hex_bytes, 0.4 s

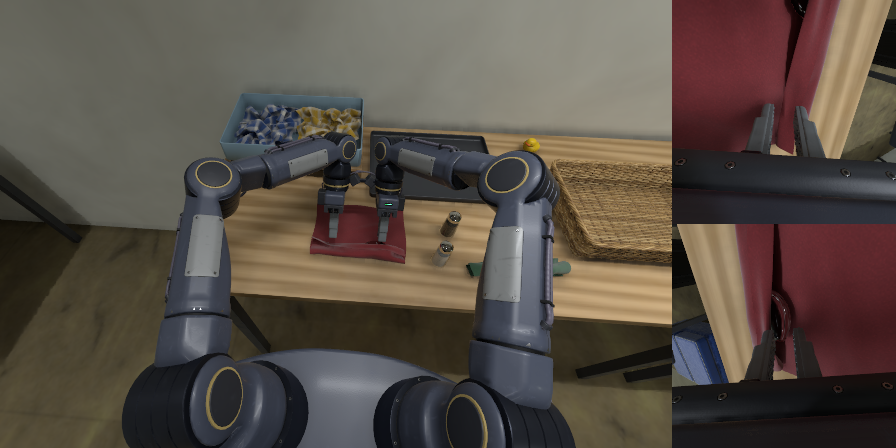R 123 677 436, -6 85 -52, 7 52 85, 18. L -7 677 449, -6 85 -52, -8 -52 -85, 20. Base. Head 5 55. Camera 712, 0 82 57, 100 0 0

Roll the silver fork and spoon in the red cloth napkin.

80A8D97767417F2804C7880072877B8C3805803C87800800800800800
